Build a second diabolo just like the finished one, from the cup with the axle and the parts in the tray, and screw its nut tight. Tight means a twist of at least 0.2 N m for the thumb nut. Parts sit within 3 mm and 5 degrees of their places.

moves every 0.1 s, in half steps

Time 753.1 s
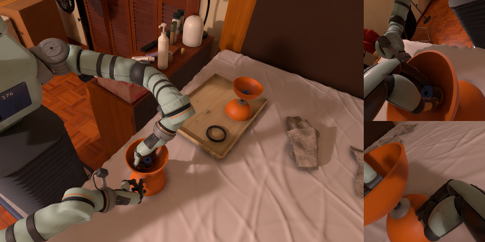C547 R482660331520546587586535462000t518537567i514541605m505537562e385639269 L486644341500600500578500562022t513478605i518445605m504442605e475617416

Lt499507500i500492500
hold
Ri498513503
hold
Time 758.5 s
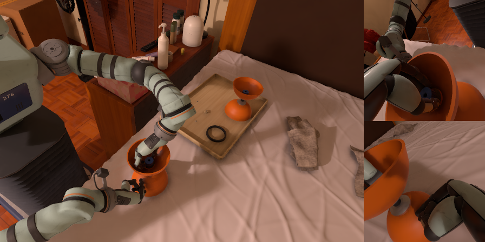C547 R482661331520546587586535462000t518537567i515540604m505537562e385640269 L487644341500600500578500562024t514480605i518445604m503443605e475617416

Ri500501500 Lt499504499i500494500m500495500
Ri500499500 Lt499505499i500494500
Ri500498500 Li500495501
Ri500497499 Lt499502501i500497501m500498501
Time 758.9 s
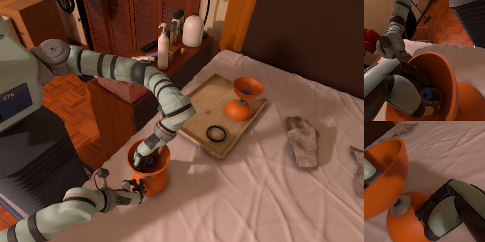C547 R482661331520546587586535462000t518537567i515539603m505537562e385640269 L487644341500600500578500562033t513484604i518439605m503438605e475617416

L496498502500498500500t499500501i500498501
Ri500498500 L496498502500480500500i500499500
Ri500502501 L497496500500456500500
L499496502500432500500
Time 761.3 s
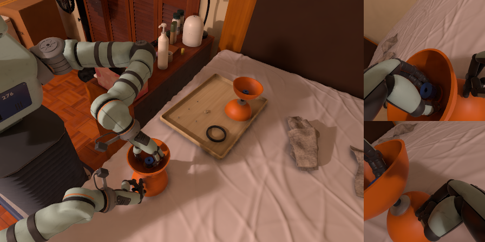C547 R482661331520546587586535462000t518537567i515539604m505537562e385640269 L486644340500600501402500520034t513484605i518437605m503437606e475600419

hold
hold
R499492502i499508502 L503498500
R500486503 L508498499
R506484505i499507502
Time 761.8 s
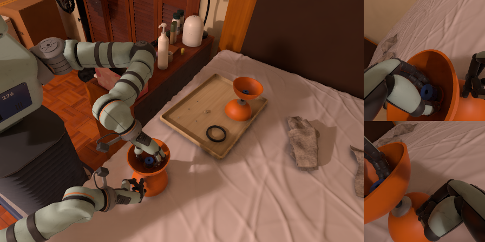C547 R482660332520546587586535462000t518537567i514543605m505537562e385639269 L487644340500600501402500520034t513484605i518437605m503437606e475601419

R510484506i499502501
R513488506i500498499
R513494506i501495499
R507500504
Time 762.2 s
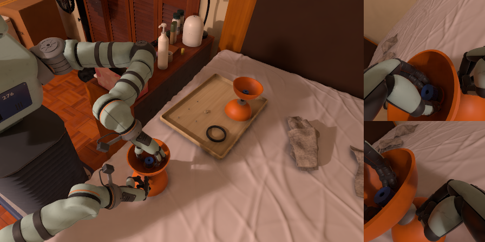C547 R485658333520546587586535462000t518537567i514542605m505537562e388638271 L487644340500600501402500520034t513484605i518437605m503437606e475600419

R500502500i500497499
R497504500i500499500
R497504500i500499500
R497504500
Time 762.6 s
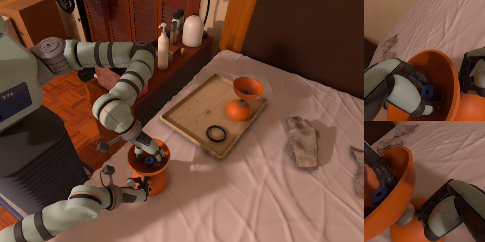C547 R486659332520546587586535462000t518537567i515538604m505537562e388638271 L487644340500600501402500520034t513484605i518437605m503437606e475600419

R499506502i499502501
R497504503i499504501
Ri499504501
Ri499503501
hold
Ri499504501
R497504503i499505502
R497506503 L500496500
hold
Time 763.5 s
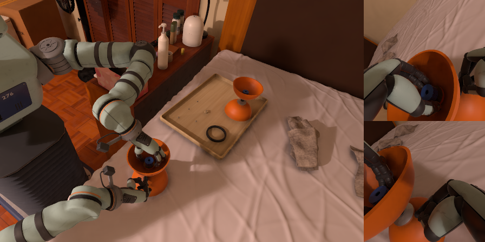C547 R486660332520546587586534462000t518537567i515536603m505537562e388638271 L487644340500600501402500520034t513484605i518437605m503437606e475601419

R497508503i499507502
Ri498508502
Ri498510503
Ri498511503
Ri498512503
Lt500496500i500503500m500504500
Lt500493500i500505500m500506500
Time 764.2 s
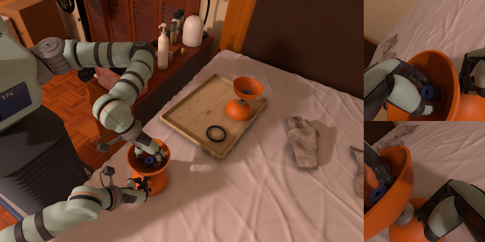C547 R486660332520545587586534462000t518537567i515536603m505537562e388639272 L487644340500600501402500520033t513484605i518438605m503438606e475601419

Ri497513504 Lm500506500
Lt500494500i500505500m500505500
Ri497514504 Lt500498499i500501500m500501499
Ri497513503 Lt500494498i500502499m500501499
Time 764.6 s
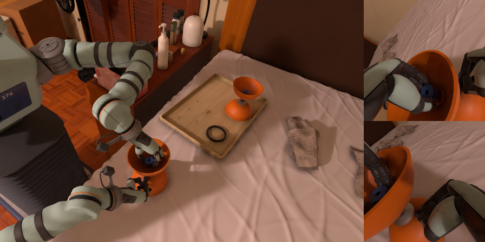C547 R486660332520545587586534462000t518537567i515537603m505537562e388639272 L487644340500600501402500520023t513479605i518443605m503444606e475601419

Ri497514504 Lt501490497i500504499m500502499
Ri497515504 Lt500494499i500502500m500501500
Ri497516504 Lt500494499i500502500
Lt500493498m501501499
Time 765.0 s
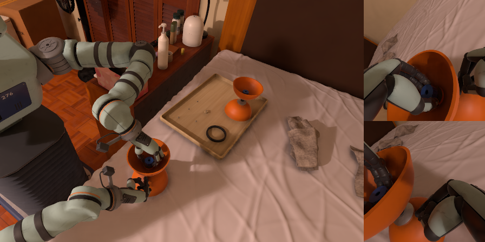C547 R486659332520545587586534462000t518537567i515538604m505537562e388639272 L487644340500600501402500520021t513478604i518444605m503444605e475601419

Ri497515504 Lt501492498i500503499
L502498501500504500500t501490498i500505499m500503499
Ri497516504 L502498501500518500500
Ri497515504 L500498500499536502500t500488497i499505498m500504499
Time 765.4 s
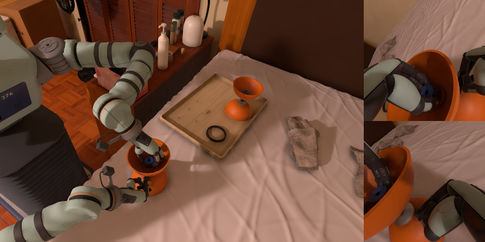C547 R486659332520545587586534462000t518537567i515537604m505537562e388639272 L487644340500600501403500523020t513478604i518445605m503445605e475602421

L500500500499560502500
L499500502500578500500
L499498502500584500500i500505499
Ri497516504 L499498502499584502500
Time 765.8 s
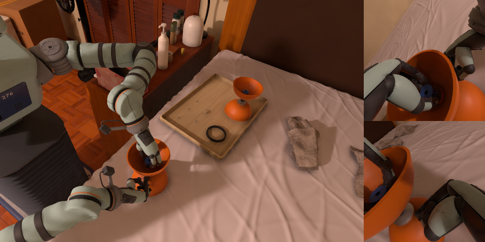C547 R486660332520545587586534462000t518537567i515537604m505537562e388639271 L487644340500600501430499572020t513477604i517444604m503445605e474608431

L499498502499584502500
Ri497517504 L500498500499584502500
L500498500497584500500
L499500502497584500500
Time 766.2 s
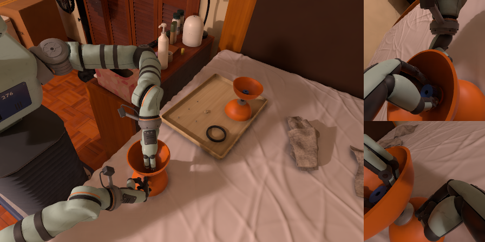C547 R486659332520545587586534462000t518537567i515538604m505537562e388638271 L487644341500600500487500599019t513477604i518444605m503445605e474613434

Ri496519504 L500500500500584500500
Ri496520504 L500498500500584500500
Ri496521504 L500498500500586500500
L500500500500582500500
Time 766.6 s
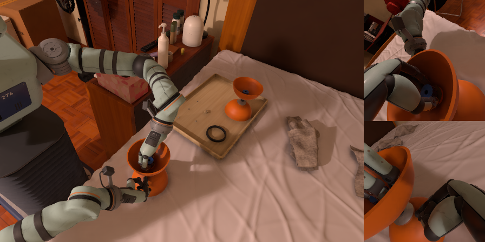C547 R486659332520545587586534462000t518537567i515538604m505537562e388638271 L488644341500600500550500587019t514477604i518444605m503445605e475617425

Ri496522504 L500500500500566500500
L500498500503548500500
Ri496523504 L497498500503526500500
hold
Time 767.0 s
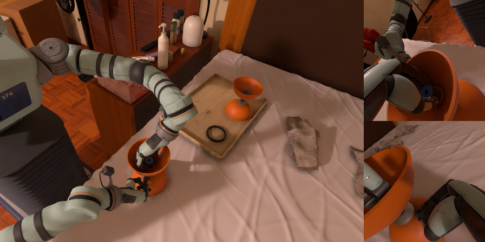C547 R486659332520545587586534462000t518537567i515538604m505537562e388638271 L488644341500600499578501562019t514477604i518445605m503445605e475616415

Ri496524504
hold
Lt499492498i500504499m500503499
Ri496525504 L500498500t500497500i500501500m500501500
Lt500501500i500499500m500499500
Ri495526504 Lt500501500i500499500m500498500
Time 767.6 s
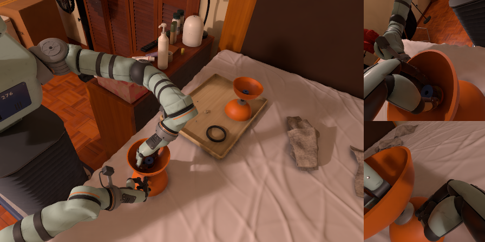C547 R486659332520545587586534462000t518537567i515539604m505537562e388638271 L488644341500600500579500562022t514479605i518444605m503444605e475616415

L500498500t500502500i500498500m500498500
Lt500502500i500497500m500497500
Ri496523504 Lt500505500i500495500m500495500
Ri496524504 Lt499505500m500495500
Lt499504500i500497500
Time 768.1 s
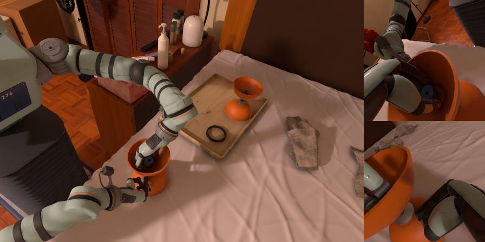C547 R486659332520545587586534462000t518537567i515539604m505537562e388638271 L488644341500600500578500562031t514483605i518439605m503439605e475616415

Li500498500
Ri496524504 L502498501500496500500
L500498500500478500500
Ri496523504 L499500502500458500500
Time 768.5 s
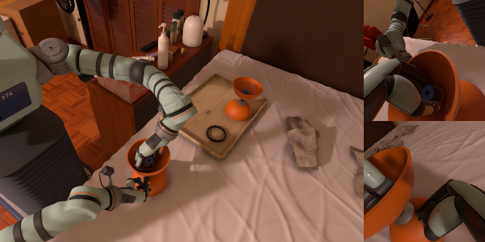C547 R486659332520545587586534462000t518537567i515539604m505537562e388638271 L488644341500600500576500565034t513484605i518438605m503438605e475616416

Ri496521503 L500500503500432500500
Ri496520503 L502500501500412500500
L502498501497404500500
Ri496522503 L500498500497402500500
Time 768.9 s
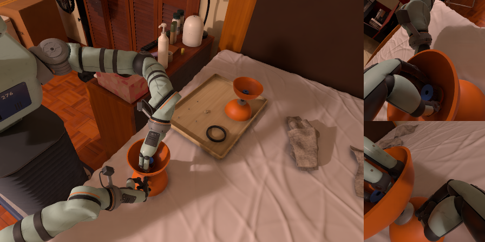C547 R486659332520545587586534462000t518537567i515538604m505537562e388638271 L488644341501600501521499598034t513485605i518437605m503438605e474615430

Ri496523503 L500498500500402500500
Ri496523503 L500498500500402500500
Ri496523503 L500498500497402500500
Ri496523503 L501498498498402499500
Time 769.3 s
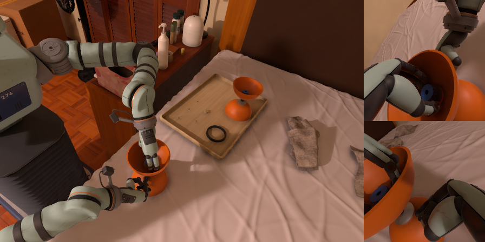C547 R486659332520545587586534462000t518537567i515539604m505537562e388638271 L487644341500600500448500585034t513485605i518437605m503438605e474608434

Ri496523503 L503500500500402500500
L503498500500406500500
Ri496524503 L502498501501422498500
Ri496524503 L500498500501444498500
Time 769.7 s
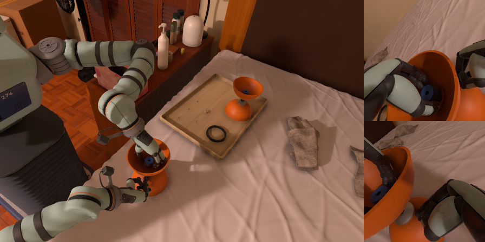C547 R486659332520545587586534462000t518537567i515539604m505537562e388638271 L487644340500600500406500533034t513485605i518437605m503438605e475601423

Ri496524503 L500498500501470498500
Ri496524503
Ri496524503 L500498503
hold
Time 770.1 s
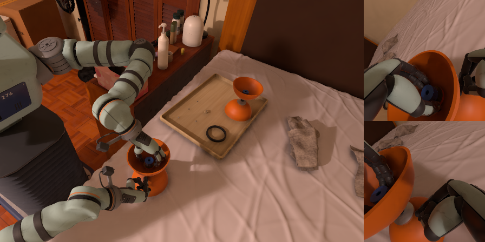C547 R486659332520545587586534462000t518537567i515539604m505537562e388638271 L487644340500600500402500520034t513485605i518437605m503438605e475599419

Ri496525503
Ri496525503
Ri496525503 L502500501
Ri496525503 L504502501
Ri496525503
Ri496525503
Ri496525503
Ri496525503
Lt500494500i500504500m500505500
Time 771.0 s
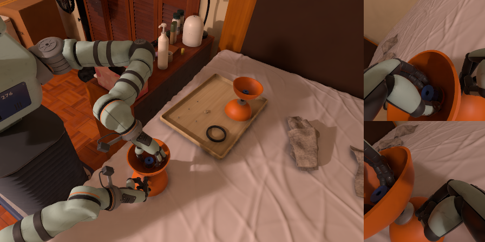C547 R486659332520545587586534462000t518537567i515539604m505537562e388638271 L487644340501600500402500520034t513485605i518437605m503438605e475600419

Ri496526503
Ri496526503 Lt500494500i500504500
Lt500495500i500504500m500505500
Ri496526503 Lt500500499i500504500
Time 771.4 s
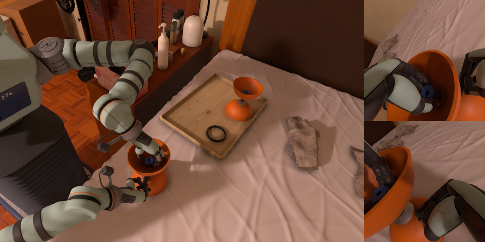C547 R485659332520545587586534462000t518537567i515539604m505537562e388638271 L487644340501600500402500520026t513480605i518441605m503442605e475600419

Ri496526503 Lt500498499i500499500m500499500
R502512504 Lt500494498i500501499m500499499
Ri496526503 Lt501489498i500503499m500500499
Ri496526503 Lt501488497i500505499m500502499
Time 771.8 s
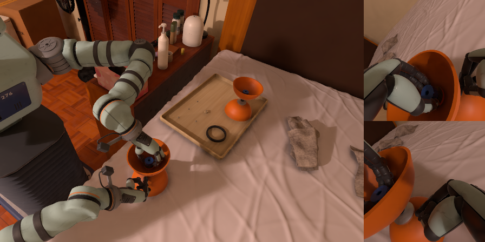C547 R485659332520545587586534462000t518537567i515539604m505537562e388638271 L487644340500600500402500520022t513479604i518444604m503444604e475600419

Ri496526503 L502498501
Lm500502500
Li499504499
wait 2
L504498501500518500500i500504499
